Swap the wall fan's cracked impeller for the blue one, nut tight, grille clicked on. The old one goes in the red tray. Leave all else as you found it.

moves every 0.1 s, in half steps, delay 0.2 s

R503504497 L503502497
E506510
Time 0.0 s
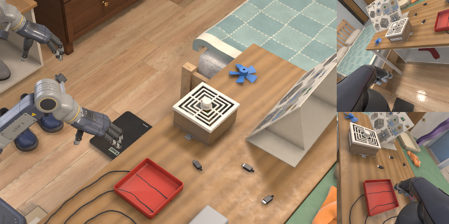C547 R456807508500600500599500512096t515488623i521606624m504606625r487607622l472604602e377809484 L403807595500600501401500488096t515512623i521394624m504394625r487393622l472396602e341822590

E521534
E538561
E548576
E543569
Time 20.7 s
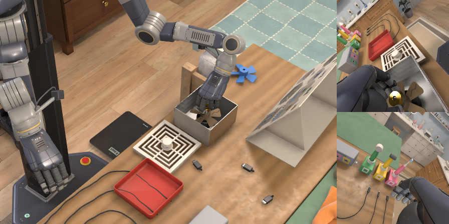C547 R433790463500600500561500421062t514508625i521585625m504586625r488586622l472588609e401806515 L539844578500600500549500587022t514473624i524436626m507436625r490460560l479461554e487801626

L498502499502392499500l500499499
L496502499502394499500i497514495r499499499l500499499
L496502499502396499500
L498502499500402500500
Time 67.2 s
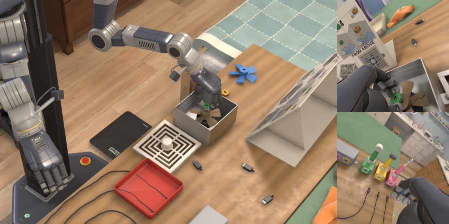C547 R433790463500600500561500421062t514508625i521585625m504586625r488586622l472588609e401806515 L539842579500600500408500540016t515469624i524438625m506438625r490458556l478459551e448809625

L503478510
L512460526
L525468549500498500500
L535488571
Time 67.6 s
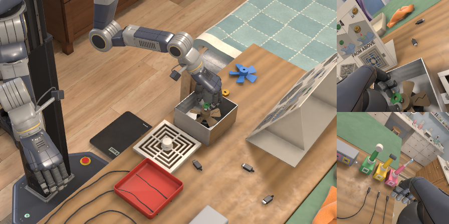C547 R433790463500600500562500421062t514508625i521585625m504586625r488586622l472588609e401806515 L540840580500600500408500540016t515469624i524438625m506438625r490458556l478459551e449810624

L541498582
L543502583
L543502581
L540506578
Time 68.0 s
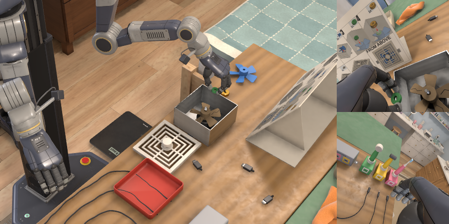C547 R433790463500600500562500421062t514508625i521585625m504586625r488586622l472588609e401806515 L548835594500600499408500539016t515469624i524438625m506438625r490458556l478459551e451810621

L532532568t502490498i498507498r499499500l500499500
L525556551
L512566528
L501560510
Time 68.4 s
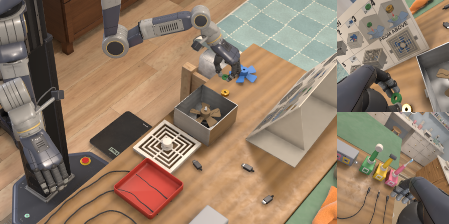C547 R433790463500600500562500421062t514508625i521585625m504586625r488586622l472588609e401806515 L558839611500600499408500540016t515469624i524438625m506438625r490458556l478459551e458809616

L496536501
L495512497
hold
hold
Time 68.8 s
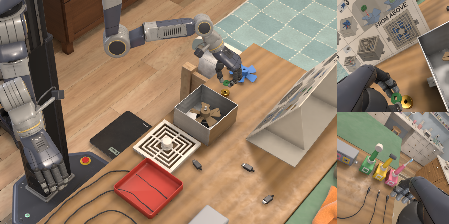C547 R433790463500600500562500421062t514508625i521585625m504586625r488586622l472588609e401806515 L560850616500600499408500540016t515469624i524438625m506439625r489457556l478458551e458809617

L495518497
L493536496502500501500
L493536496
L495526497
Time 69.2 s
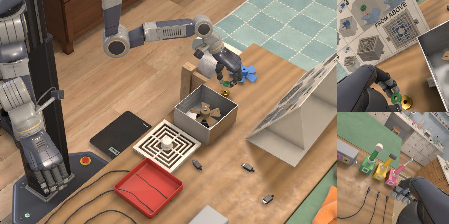C547 R433790463500600500561500421062t514508625i521585625m504586625r488586622l472588609e401806515 L560852615500600500408500540016t515469624i524438625m506439625r489457556l478458551e458809617

L495520497
L495518497
L495512497
hold
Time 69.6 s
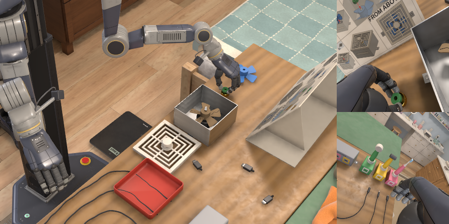C547 R433790463500600500562500421062t514508625i521585625m504586625r488586622l472588609e401806515 L560858615499600500408499540016t515469624i524438625m506439625r489457556l478458551e457809617

Lt500489497m501502500
hold
Lt500491498i499505499
Lt500497500i500502500m500501500
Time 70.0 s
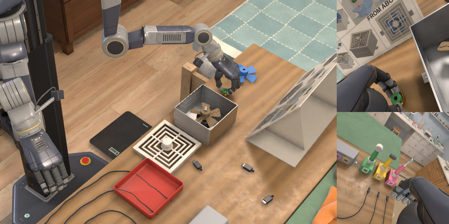C547 R433790463500600500561500421062t514508625i521585625m504586625r488586622l472588609e401806515 L560859615500600500408500540016t516470624i524438625m506439624r489457556l478458551e457809617

Lt500501500i500499500m499499500
Lt500502500i500498500m499498500
L494498500t500503499i500496499m500496500
L496472499t500503500i500495500m500495501
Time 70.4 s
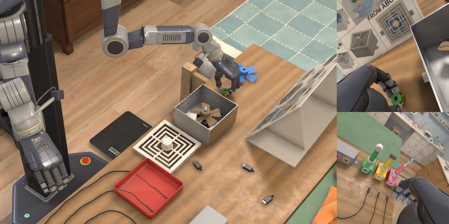C547 R433790463500600500562500421062t514508625i521585625m504586625r488586622l472588609e401806515 L560859615500600500408500540018t515471625i524438626m506439624r489457556l478458551e457809617

L495440497t500511500i500487500m500487501r500502503l501502503
L493416490m500488501r501503504l500501503
L486408481r500502506l500501504e537494477
L475424457
